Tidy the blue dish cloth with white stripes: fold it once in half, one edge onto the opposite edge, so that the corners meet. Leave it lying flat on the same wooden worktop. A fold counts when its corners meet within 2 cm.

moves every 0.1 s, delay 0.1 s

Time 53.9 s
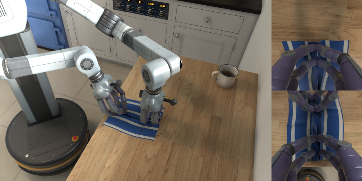C546 R483705415544588484466500406000t522492677i522508677m478515676r478488676e347647416 L517708405500600500466500406000t523504676i522492676m478492676r478508676e471652500

Rm500494500r500505500
Rr500506500
Rm500493499r500506499
Rm500493499r500507499
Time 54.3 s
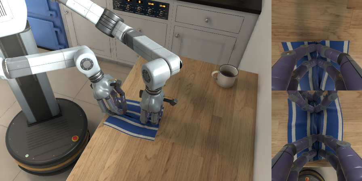C546 R483705415544588484466500406000t522493678i522508678m478513677r478491677e347647416 L517708405500600500466500406000t523504676i522492676m478492676r478508676e471652500

R500506499m500492499r500507499
Ri500493497m500497499r500503499
Rt500511495i500485493m500488494r500511494
Rt500519491i500474487m500477489r500523488
Rt500527485i500463478m500466481r500534480
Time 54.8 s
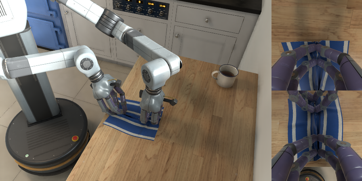C546 R483705415544588484466500406000t522493678i522508678m478511677r478492677e347647416 L517708405500600500466500406000t523504676i522492676m478492676r478508676e471652500

Rt500529483i500459474m500462478r500537477
hold
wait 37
R500497499e499496496 L500496499
R499488497 L499487498
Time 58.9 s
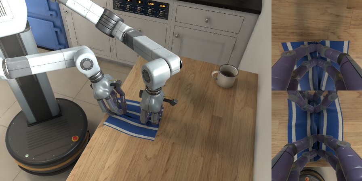C546 R483705415544588484466500406000t522495677i522508678m478511676r478493676e347647416 L517707405500600500466500406000t523504676i522492676m478492677r478508676e471652500

R497474492 L497474493
R495464488 L494464488499500499500
R493459485500500499500e494485487 L492458483499500497500e505482489
R492459483e493484486 L491458480499500496500e505481487
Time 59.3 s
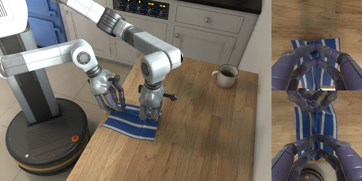C546 R482693411544588484466500406000t522495677i522508678m478510676r478493676e345644412 L516695401501600499466499406000t523504676i522492676m478492677r478508676e472649498

R493463482500500499500e493487488 L492462480498500495500e504483488
R494469484500500499500e494489490 L492468481498500495500e504483490
R496478488 L494477487499500497500i500536478r500466479e503487492
R497488494 L496487492499500498500m500534479
